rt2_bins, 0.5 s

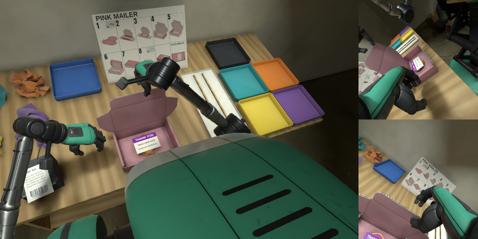R 506 -24 1071, 9 0 -100, 99 5 9, 34, tips 15 22 124, 24 71 125, 6 71 125, -10 40 66, -21 39 60. L 399 195 927, 1 0 -100, -3 100 0, 41, tips 15 -19 124, 21 -75 125, 4 -75 125, -13 -76 122, -27 -78 109. Base. Camera 40 103 1654, 45 -29 -84, -35 -93 13

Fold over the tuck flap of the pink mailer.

0 125 128 104 128 136 126 189 128 131 128 128 126 128 128 126 128 129 128 128 128 128 128 128 128 128 128 128 128 144 128 128 128 128 128 128 128 128 128 128 128 128 128 128 128 128 128 128
